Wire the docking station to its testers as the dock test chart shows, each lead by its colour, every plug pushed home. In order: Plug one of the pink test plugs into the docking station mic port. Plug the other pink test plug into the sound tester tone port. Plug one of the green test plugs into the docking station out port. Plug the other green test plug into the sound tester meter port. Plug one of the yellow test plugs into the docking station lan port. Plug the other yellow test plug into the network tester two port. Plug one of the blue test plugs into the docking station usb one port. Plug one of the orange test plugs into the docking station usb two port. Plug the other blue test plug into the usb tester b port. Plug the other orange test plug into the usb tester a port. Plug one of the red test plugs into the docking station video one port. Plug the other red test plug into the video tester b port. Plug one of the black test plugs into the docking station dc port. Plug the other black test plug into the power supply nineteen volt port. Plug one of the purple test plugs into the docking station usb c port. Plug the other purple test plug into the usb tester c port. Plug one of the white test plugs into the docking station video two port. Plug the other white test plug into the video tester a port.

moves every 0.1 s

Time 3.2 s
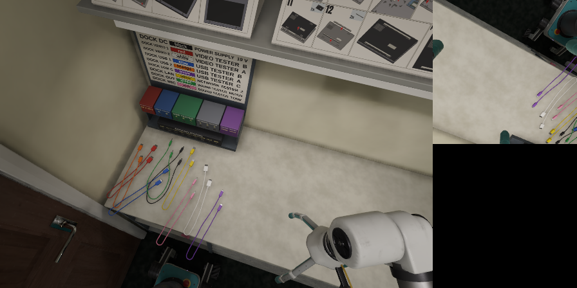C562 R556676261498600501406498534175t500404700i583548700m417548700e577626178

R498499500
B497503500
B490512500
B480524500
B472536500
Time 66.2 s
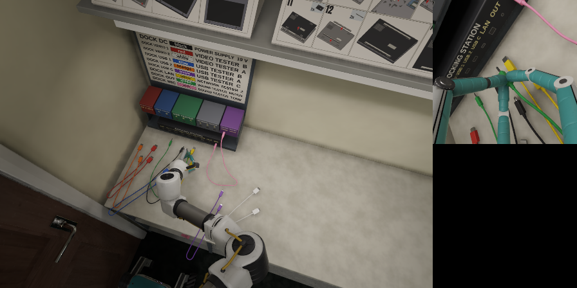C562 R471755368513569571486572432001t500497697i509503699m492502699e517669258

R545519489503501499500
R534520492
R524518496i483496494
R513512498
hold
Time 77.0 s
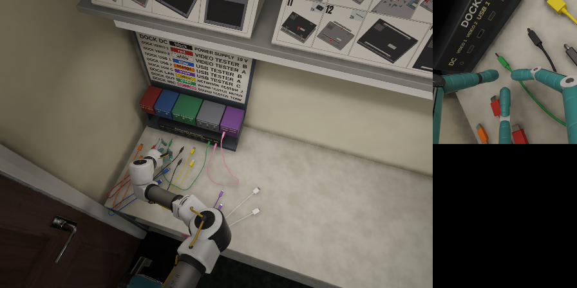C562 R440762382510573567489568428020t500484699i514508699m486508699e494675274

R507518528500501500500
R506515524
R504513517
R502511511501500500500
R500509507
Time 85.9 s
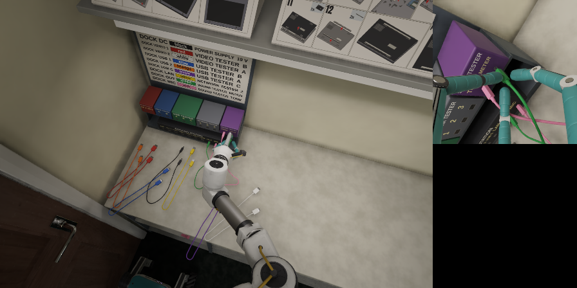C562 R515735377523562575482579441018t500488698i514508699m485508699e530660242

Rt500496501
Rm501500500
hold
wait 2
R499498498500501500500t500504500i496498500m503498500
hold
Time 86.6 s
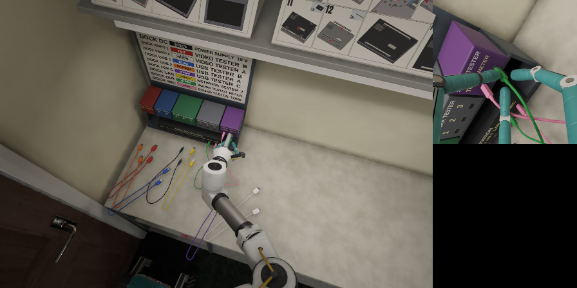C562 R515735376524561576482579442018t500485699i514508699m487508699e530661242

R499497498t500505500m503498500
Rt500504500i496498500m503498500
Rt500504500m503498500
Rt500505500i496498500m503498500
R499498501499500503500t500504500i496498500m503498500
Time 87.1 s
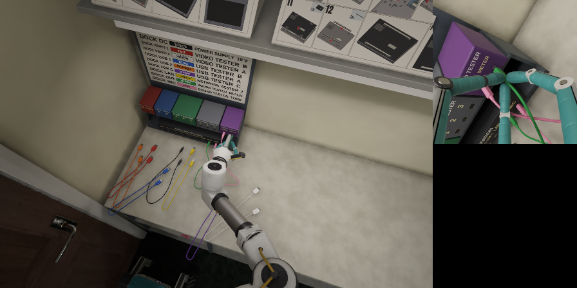C562 R515735376524561576481579442004t500493699i507504699m492505699e531661242

R500496503499500505500t500505500m504498500
R500496504498500500500t500499500i496498500m504498500
R499496505497500493500t500498500i500499500m504497500
R499497506498500494500t500504499i495496498m505496498
R500496506500500499500t500507498i493495497m506495497
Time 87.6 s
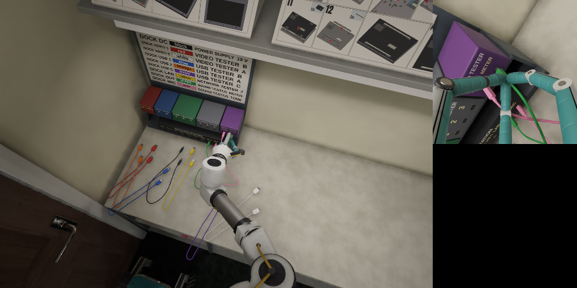C562 R515734377525563574483578440002t500495699i507505700m494505700e529659244

R503497506501500503500m506495497
R503498506
R503499507
R502499508
R503499507
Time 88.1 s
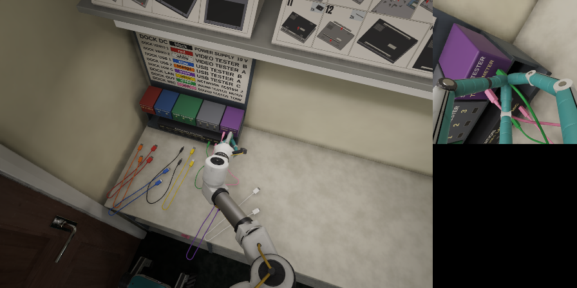C562 R516734378523563574480577440000t500499698i506506700m493506700e529659244

R503499507
hold
hold
hold
R501500504t500499500i495493498m505494498
R500501501t500492501i502497499m499498499
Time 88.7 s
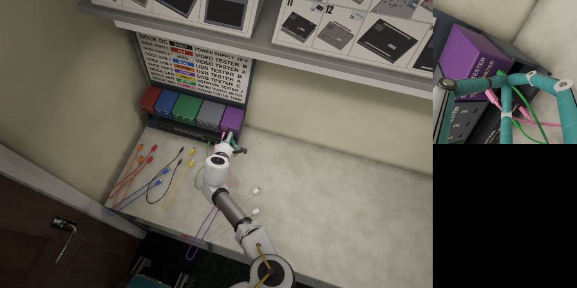C562 R516734379523563574480577440001t500498698i506507699m493507699e529659244

R498502499t500484502i509502500m492502500e501500499
R497501496t500483501i512504500m490504500
R496497493i510504501m490504501
R495492489m495502500
R495486489i501500500m499500500
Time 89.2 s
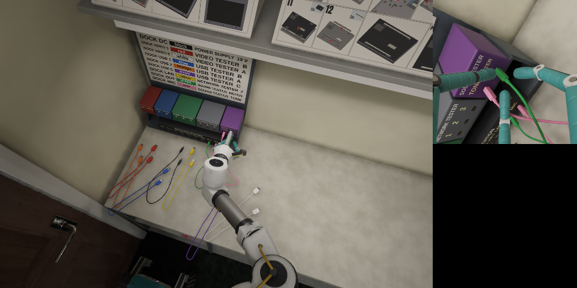C562 R516733377523563574480578440029t500480699i518510700m482511699e530658243

R493483490
R495486493
hold
hold
hold
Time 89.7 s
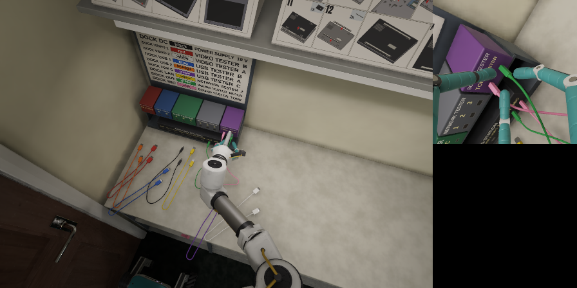C562 R515730374523563574480578440028t500480699i518510699m482510699e532656241

R491496488t500502500i498499500m502499500
R484492475500501499500t500503499i495498499m504498499
R476489462t500515495i481489493m519489493
R471487457500502500500t500500501i499500500m501500500
R463491458500502500500t500509498i488493496m512493496
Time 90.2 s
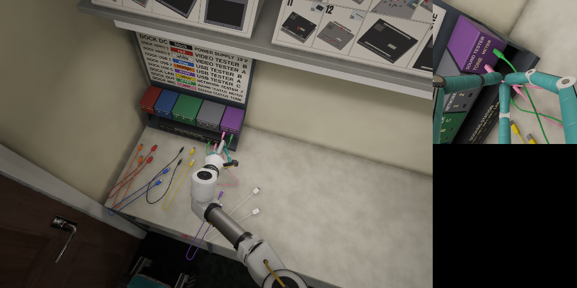C562 R507726362525563574480578441009t500486698i508505697m491505697e534655235

R455495461500502500500t500494503i508505504m492505504
R447502468500502500500
R443507476500502500500t500494502e489509520
R440514481500503500500e482511531
R440517483e478515534
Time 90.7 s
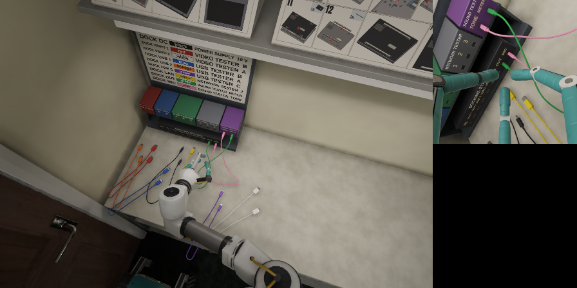C562 R484729350527562573478578442019t500484699i514508700m486508700e532658240

R440520484500502500500
R443522486499502500500
R451530489500502500500
R460539492500502499500
R474547496500502499500
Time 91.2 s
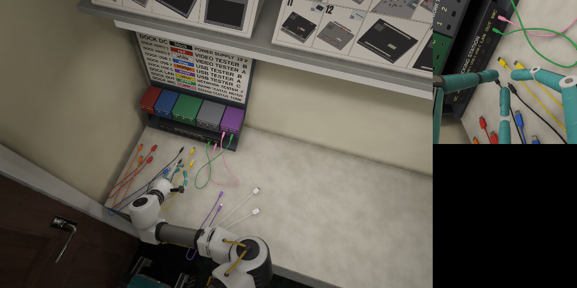C562 R462742345529562572476578442019t500484699i514508700m486508700e519669255

R485548499500502500500
R493544501500502500500
R495537500e490519502
R497522500
hold
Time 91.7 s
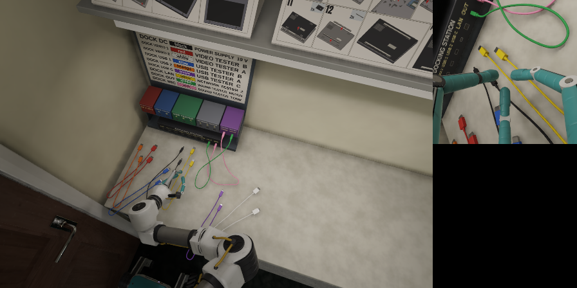C562 R459759345531562572475578443019t500484699i514508700m486508700e512680258

R499501500
hold
hold
R504504508
R509510516500501500500
R514515524
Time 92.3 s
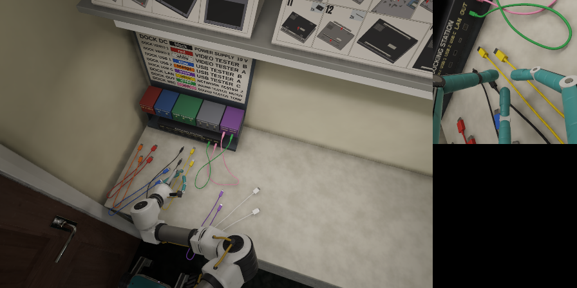C562 R461761348531563572475578443019t500484699i514508700m486508700e512681258

R516517527
R515515525
R512512520
R509510515
R506509511
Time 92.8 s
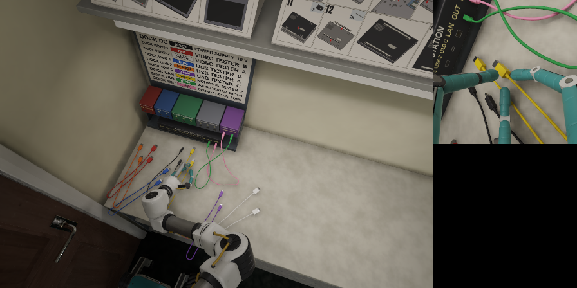C562 R468767358532563571474578443019t500484699i514508700m486508700e510683259

R503509508
R501507505
R500504503
hold
R499501500
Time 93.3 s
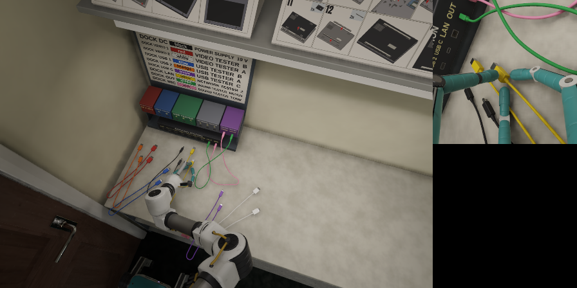C562 R469770360532562571475578443018t500484699i514507699m486507699e509684260

hold
Ri501502500
Rt500503500i497500500m502500500
R499502499500501500500t500505500i495499500m504499500
R499503498i496499500m504499500
R498503498t500505500i496499500m504499500
Rt500505500i496499500m504499500
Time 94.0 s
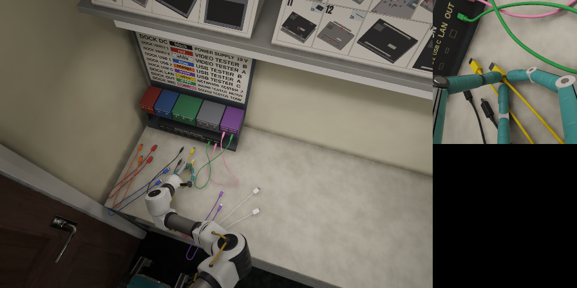C562 R469771360532562571474578443009t500489699i510503699m490504699e509685260

Rt500505500i495500500m504500500
R498501499t500499500i496500501m504500501
Rt500499499i496499500m504499500
Ri495498500m505499500
R499501500i494498500m506499500
R499500500i494499500m506499500
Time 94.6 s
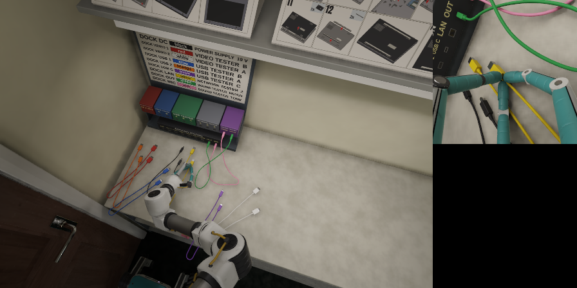C562 R468771360532562571474578443003t500489699i506501700m494501700e508685260

R499498500i493498499m507499499
R499494500t500504499i492498497m508499497
R499491500t500506499i490497496m510498496e503492501
R499488500t500505499
R498486499i490497496m510497496
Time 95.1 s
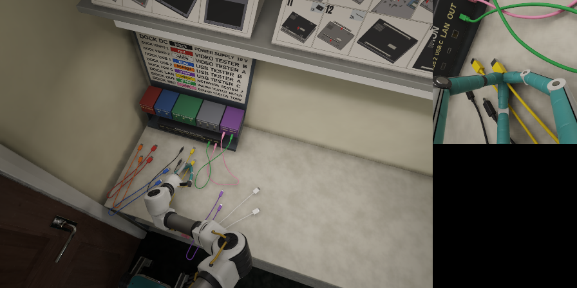C562 R468769360532563571474578443000t500492699i504500701m494501700e509683260

R498485500t500504499i490496496
R498488500
hold
hold
hold
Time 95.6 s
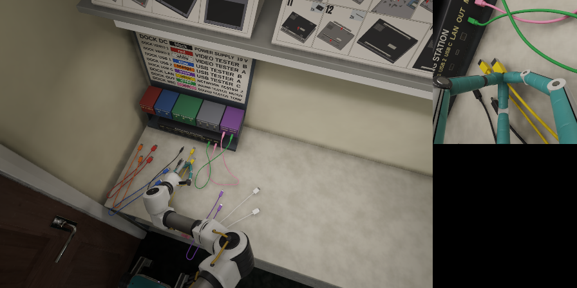C562 R468766360532563571474578443000t500492699i504500701m495500700e510681260

hold
R505494507503498499500
R513489515506496498500
R521484523509493496500
R524484525510492496500
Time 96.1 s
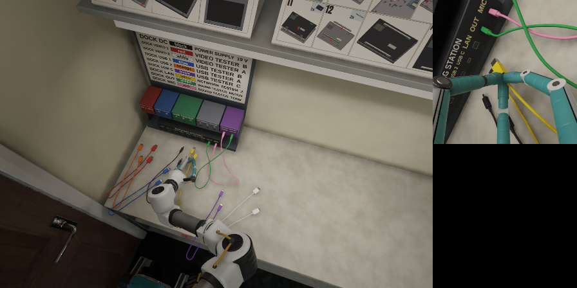C562 R473762366530556577479583448000t500492699i504500701m495500700e512680259

R522487525510493496500
R518491524508494497500
R511496521505496498500
R506499519
R502502515e494501506
